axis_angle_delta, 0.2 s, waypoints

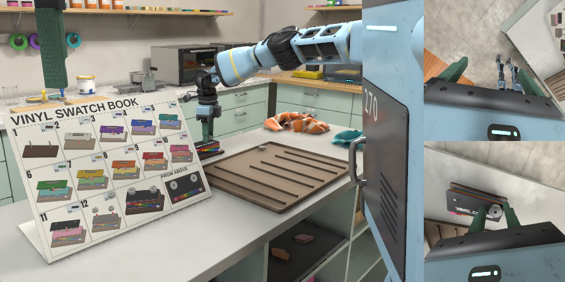R 476 -636 54, -1 0 -100, -11 -99 0, 38. L 452 300 385, 0 0 -100, 0 -100 0, 110. Base. Camera 231 570 434, 18 -94 -30, -98 -19 0

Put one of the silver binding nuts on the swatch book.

right position: 0.0 0.1 0.0; rotation: -0.35 -0.85 -0.39 0.1
left position: -0.1 0.0 0.0
base: 0.0 0.0 0.0
